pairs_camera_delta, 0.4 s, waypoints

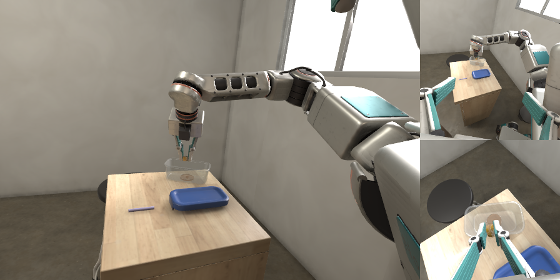R -83 52 782, -9 69 72, 99 11 2, 17. L 13 -110 168, 5 27 96, 98 15 -10, 144. Camera 355, 10 -96 -25

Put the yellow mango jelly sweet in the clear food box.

R: position x=+10 y=+0 z=+35 rotation rx=-1.9 ry=+5.8 rz=+0.6 grip=-10 | L: position x=+0 y=+0 z=+0
